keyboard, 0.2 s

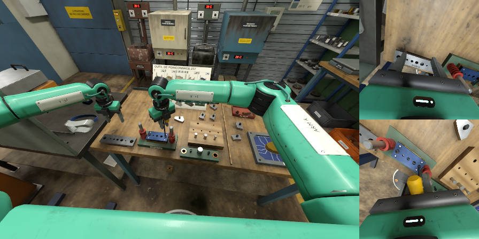R -77 455 400, -1 100 -1, 79 1 61, 19. L -368 497 475, 0 100 -1, 100 0 3, 68. Base. Head 3 46. Camera 612, 0 72 70, 100 0 0

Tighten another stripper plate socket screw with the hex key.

R> a1 w1 x7
